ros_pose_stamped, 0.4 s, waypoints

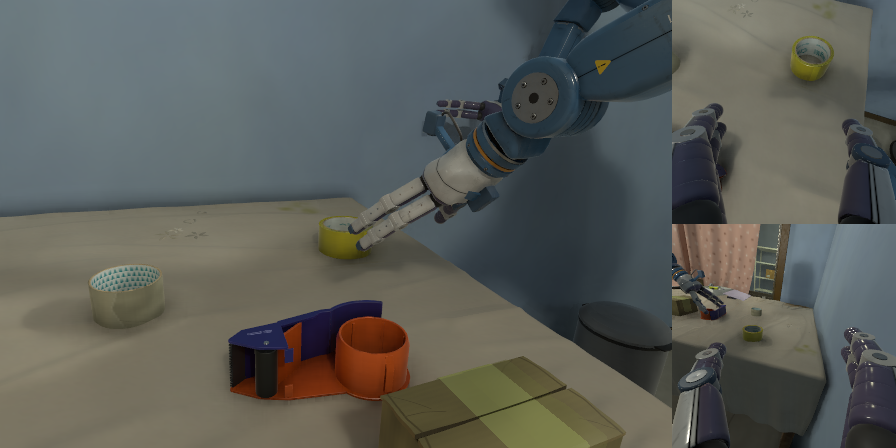R 568 -177 215, 57 82 -6, 81 -54 21, 126, tips 0 -75 146, 12 74 147, -12 74 147. L 543 363 114, 62 -33 -71, -47 -88 0, 126, tips 0 75 145, 12 -74 147, -12 -74 147. Camera 408 905 290, 38 -87 -31, -91 -41 4
right_pose: {position: {x: 0.5676, y: -0.1772, z: 0.2147}, orientation: {x: -0.605, y: -0.404, z: -0.637, w: 0.254}}
right_gripper: {position: 0.1261}
right_thumb: {thumb_x: 0.0000, thumb_y: -0.0749, thumb_z: 0.1456}
right_index: {index_x: 0.0115, index_y: 0.0736, index_z: 0.1467}
right_middle: {middle_x: -0.0115, middle_y: 0.0736, middle_z: 0.1467}
left_pose: {position: {x: 0.5434, y: 0.3630, z: 0.1136}, orientation: {x: 0.897, y: -0.225, z: 0.369, w: 0.091}}
left_gripper: {position: 0.1261}
left_thumb: {thumb_x: 0.0000, thumb_y: 0.0751, thumb_z: 0.1455}
left_index: {index_x: 0.0115, index_y: -0.0740, index_z: 0.1466}
left_middle: {middle_x: -0.0115, middle_y: -0.0740, middle_z: 0.1466}

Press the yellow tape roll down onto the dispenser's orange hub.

right_pose: {position: {x: 0.5683, y: -0.1778, z: 0.2141}, orientation: {x: -0.608, y: -0.404, z: -0.636, w: 0.251}}
left_pose: {position: {x: 0.5538, y: 0.3643, z: 0.1148}, orientation: {x: 0.931, y: -0.134, z: 0.320, w: 0.111}}
left_thumb: {thumb_x: 0.0000, thumb_y: 0.0751, thumb_z: 0.1454}
